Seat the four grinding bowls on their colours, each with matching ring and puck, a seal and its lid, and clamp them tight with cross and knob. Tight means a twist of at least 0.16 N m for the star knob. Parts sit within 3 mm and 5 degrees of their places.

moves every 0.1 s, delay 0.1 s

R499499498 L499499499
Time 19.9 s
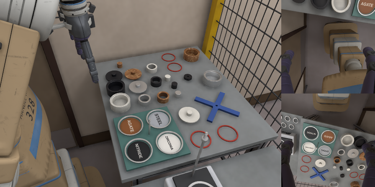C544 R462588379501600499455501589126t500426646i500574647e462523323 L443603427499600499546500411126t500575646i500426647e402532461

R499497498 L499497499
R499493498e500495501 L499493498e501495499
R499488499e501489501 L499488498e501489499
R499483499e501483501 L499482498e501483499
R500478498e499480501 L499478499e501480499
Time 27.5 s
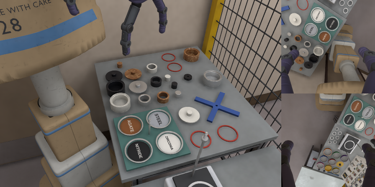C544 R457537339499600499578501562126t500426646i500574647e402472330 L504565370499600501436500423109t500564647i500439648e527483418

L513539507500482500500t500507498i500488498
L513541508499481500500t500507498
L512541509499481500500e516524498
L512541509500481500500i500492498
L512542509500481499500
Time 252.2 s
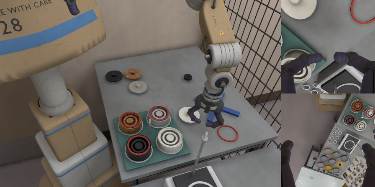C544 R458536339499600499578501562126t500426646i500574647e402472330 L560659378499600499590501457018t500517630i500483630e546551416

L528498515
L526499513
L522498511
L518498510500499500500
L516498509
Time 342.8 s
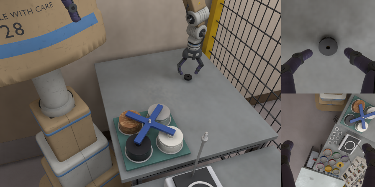C544 R457540339499600499578501562126t500426646i500574647e402475329 L564673473500600499600500504059t500538646i500463646e540549475

L499511500
L499510500
L499507500
L499504500
L499501500
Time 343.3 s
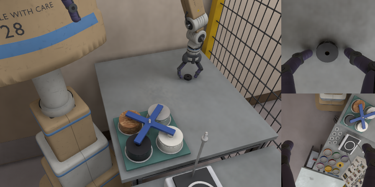C544 R457540339499600499578501562126t500426646i500574647e402475329 L564678473500600499600500504059t500538646i500463646e541555471

hold
hold
L498497500
L497497500
L497497500
hold
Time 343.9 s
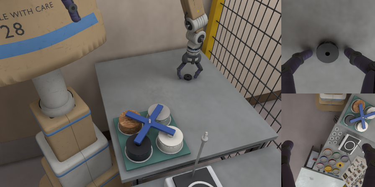C544 R457540339499600499578501562126t500426646i500574647e402475329 L564679473500600499600500504059t500538646i500463646e541555470

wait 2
Lt500495500i500505500
hold
Li500505500
Lt500496500i500505500
Lt500496500i500505500
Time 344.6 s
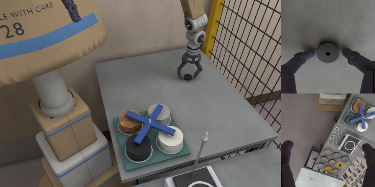C544 R457540339499600499578501562126t500426646i500574647e402475329 L564679473500600499600500504051t500534646i500467646e541555471

Lt500496500i500505500
Lt500496500i500505500
Lt500496500i500505500
Lt500499500i500501500
Lt500495499i500509498
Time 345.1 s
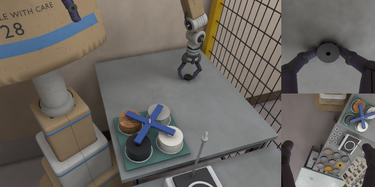C544 R457540339499600499578501562126t500426646i500574647e402475329 L564679473500600499600500504040t500529646i500472647e541555471

Lt500488497i500519494
Lt500482494i500527490
Li500525491
Lt500481494i500525491
hold
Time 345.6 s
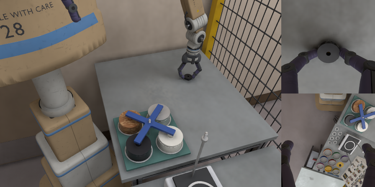C544 R457540339499600499578501562126t500426646i500574647e402475329 L564679473500600499600500504037t500527645i500474646e541555471

Lt500482495
hold
L499496500500499500500
L499493500
L499489499500499500500
L499485500500498500500
L498479499500497500500
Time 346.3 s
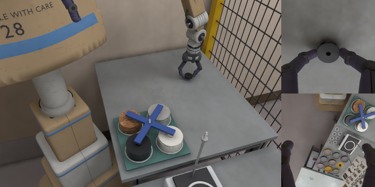C544 R457540339499600499578501562126t500426646i500574647e402475329 L564676473500600499600500506037t500527646i500474646e541553472

L496475498500496500500
L493472494500493500500
L490470488500490500500
L487472481500487501500
L483476474500485501500
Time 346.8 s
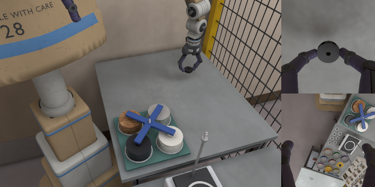C544 R457540339499600499578501562126t500426646i500574647e402475329 L562663469501600499598499518036t500527646i500474646e537543481

L480480470500483501500
L479482469500482500500
L479483468500481500500
L480485468500481500500
L480487467499482501500
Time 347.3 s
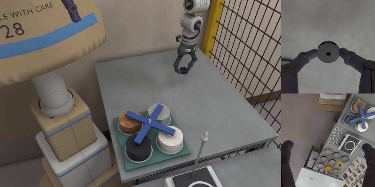C544 R457540339499600499578501562126t500426646i500574647e402475329 L552653453501600500587499548036t500527646i500474646e535539485

L480489466499482501500
L480491466500482501500
L480492466500481500500
L480494467500481500500
L480495467500481500500
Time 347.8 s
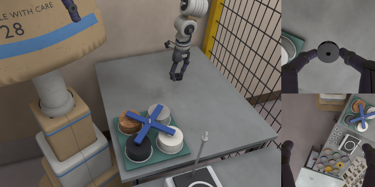C544 R457540339499600499578501562126t500426646i500574647e402475330 L543649436501600499567500574036t500527646i500474646e539542479

L480496469500481501500
L480496470500481501500
L480496470500481500500
L480497468500482500500
L480497468500482500500
